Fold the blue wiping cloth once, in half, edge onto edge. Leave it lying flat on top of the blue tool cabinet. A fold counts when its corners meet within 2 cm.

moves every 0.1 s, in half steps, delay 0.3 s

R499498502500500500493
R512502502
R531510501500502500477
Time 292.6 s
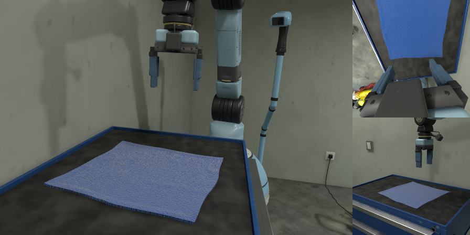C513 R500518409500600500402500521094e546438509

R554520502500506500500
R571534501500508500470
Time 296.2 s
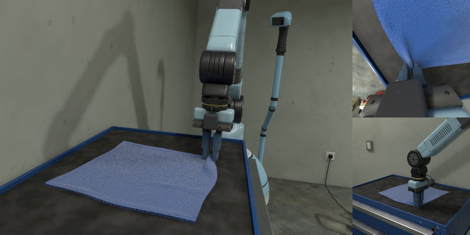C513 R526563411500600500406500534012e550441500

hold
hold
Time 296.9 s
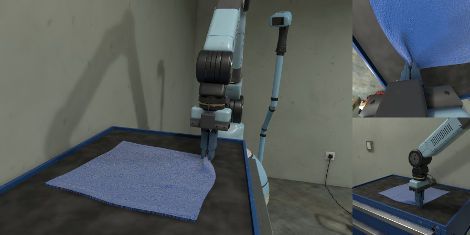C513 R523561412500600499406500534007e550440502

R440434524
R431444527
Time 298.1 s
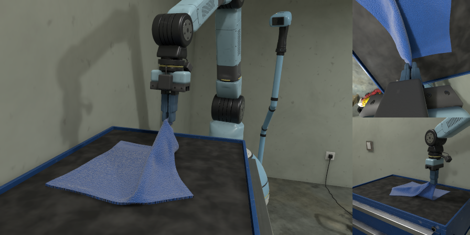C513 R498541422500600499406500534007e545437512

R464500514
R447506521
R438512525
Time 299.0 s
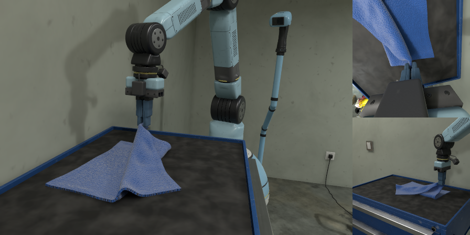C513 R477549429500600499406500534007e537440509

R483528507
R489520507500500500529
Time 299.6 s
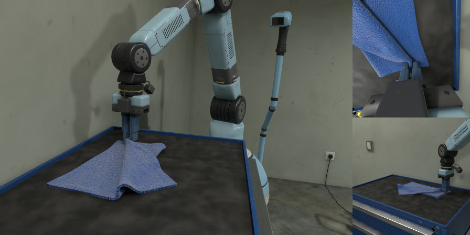C513 R470560432500600500406500534016e531443505

hold
hold
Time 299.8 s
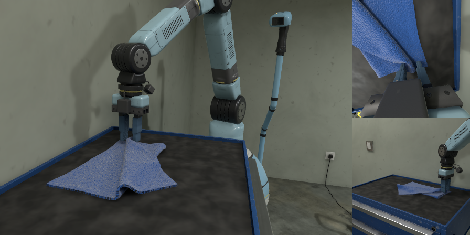C513 R470560432500600500406500534036e531443505

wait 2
R498478501
R496458501
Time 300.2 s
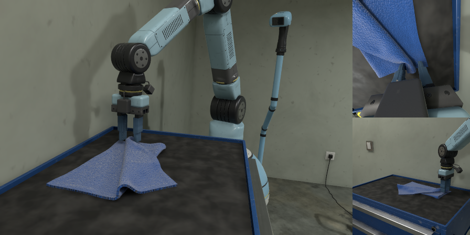C513 R470560432500600500406500534036e531443505

R499438498
R505428485500502500500
R521428460500512500500
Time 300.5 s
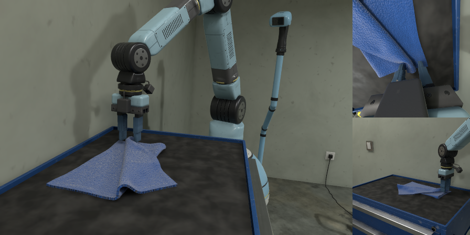C513 R470557432500600500406500534036e532442506

R536438438500522500500
R547458422500530500500
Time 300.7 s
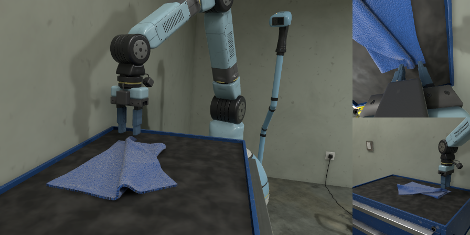C513 R470552432500600500406500534036e533442507

R549472417500534500500
R549486417500534500500
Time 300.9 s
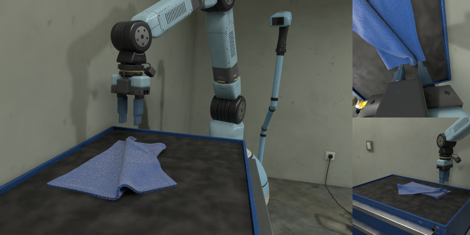C513 R471544428500600499407500537036e535441508

R549492421500534500500
R549496421500534500500
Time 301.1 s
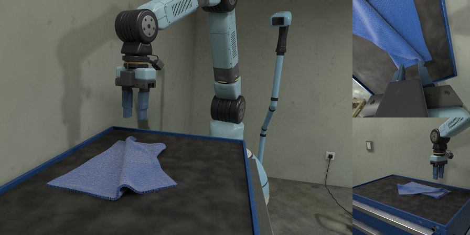C513 R476540419500600500412500547036e537442504

R547498420500534500500
R548502419498536499500
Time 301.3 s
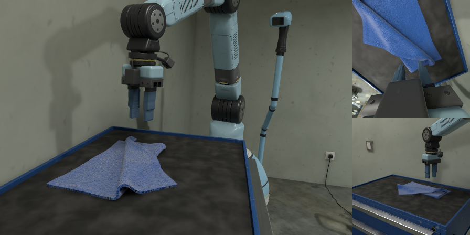C513 R483538408500600500421500561036e539445496

R549506417498536499500
R549510417500532500500
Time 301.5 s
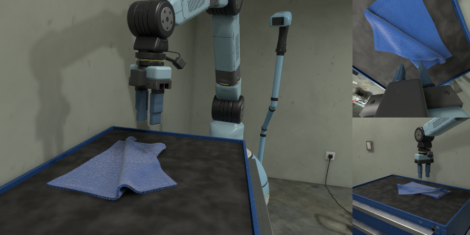C513 R487538401500600500427500568036e540446494

R548512419500528500500
R539510435498520499500
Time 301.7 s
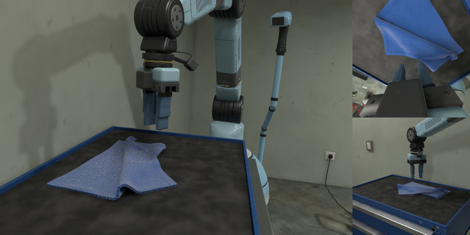C513 R493539390500600500440500580036e542452484

R527508454498512499500
R513502479500506500500
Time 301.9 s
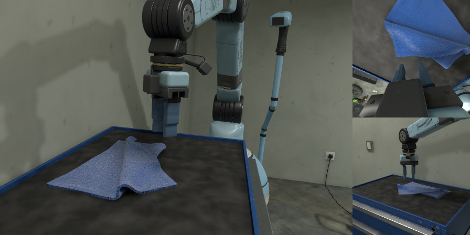C513 R499540381500600501449499586036e544456477

R504500493500502500500
R499496502
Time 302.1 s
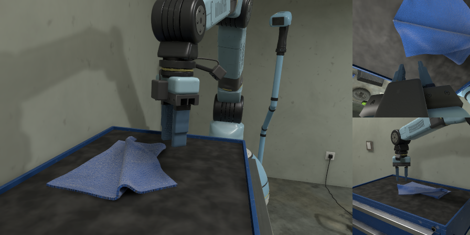C513 R502542375500600500454500589036e545458475

hold
hold
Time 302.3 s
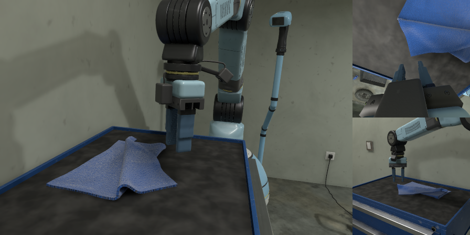C513 R504542372500600501457499590036e545460472

hold
R496514511
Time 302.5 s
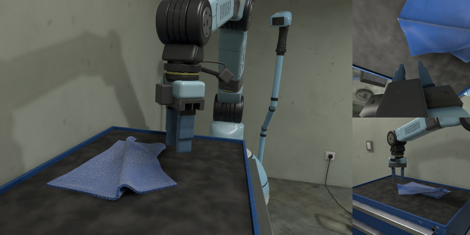C513 R503543372500600500457500590036e545460472

R492536520500498500500
R489554524500496500500
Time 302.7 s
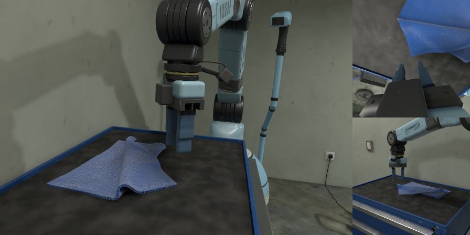C513 R503543372500600500457500590036e545460473

R491564522500494500500
R493560517
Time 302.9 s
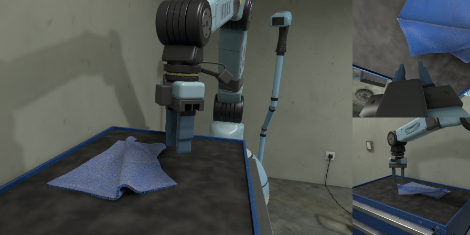C513 R503544373500600500457500590036e545460473

R497548510
R499532504
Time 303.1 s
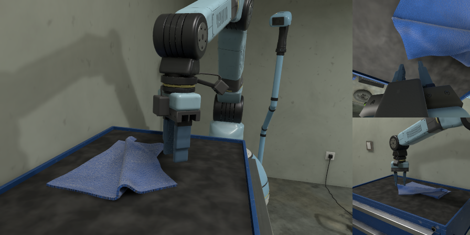C513 R502552376500600500455500589036e544460473

R501518502498500499494
R499504504
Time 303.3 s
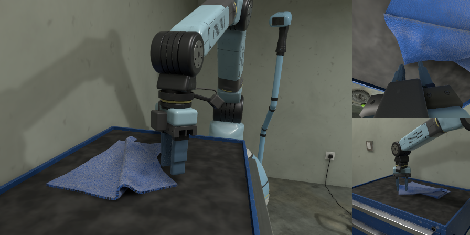C513 R501557377500600500454500589036e543460472

R498500506500500500490
R498500508500500500490
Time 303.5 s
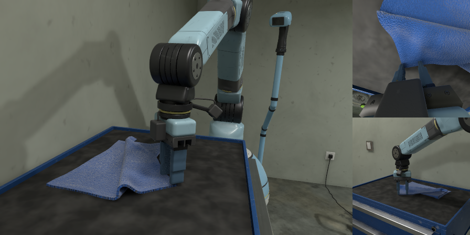C513 R501562377500600500454500589036e543461471

R497500510500500500490
R496500511500500500490
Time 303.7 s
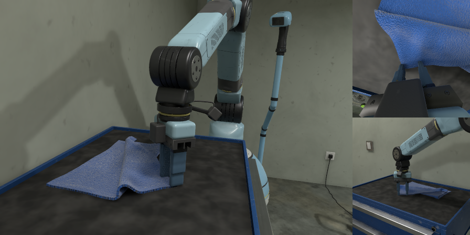C513 R501563378500600500454500589031e543461472

R497500510500500500491
R497500510500500500492
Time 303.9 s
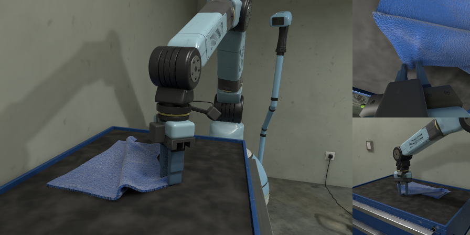C513 R500563378500600500454500589026e543461472

R498500508500500500495
R498500508500500500495
